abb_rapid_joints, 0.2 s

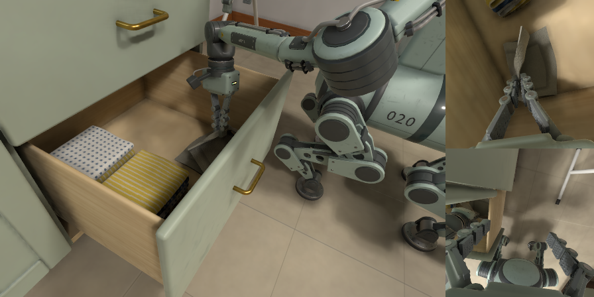R joints 74 7 -80 79 -107 95 -110, 551 73 345, 0 0 -100, 0 -100 0, 116. L joints 30 40 -54 85 47 -91 -68, 462 290 99, -18 16 -97, 95 -21 -21, 5. Torso joints 38. Camera 236 795 545, 28 -67 -68, -88 -47 10
T_ROB_R: MoveAbsJ [73.8,7.1,-79.5,79.0,-107.4,94.9,-110.3], vmax, fine, tool0;
T_ROB_R: g_MoveTo 116.0;
T_ROB_L: MoveAbsJ [30.0,39.8,-54.2,84.6,46.8,-91.2,-68.0], vmax, fine, tool0;
T_ROB_L: g_MoveTo 5.4;
Set_torso [37.9];

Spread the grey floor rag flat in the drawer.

T_ROB_L: MoveAbsJ [31.1,38.8,-55.0,83.1,43.9,-89.6,-67.8], vmax, fine, tool0;
T_ROB_L: g_MoveTo 4.3;
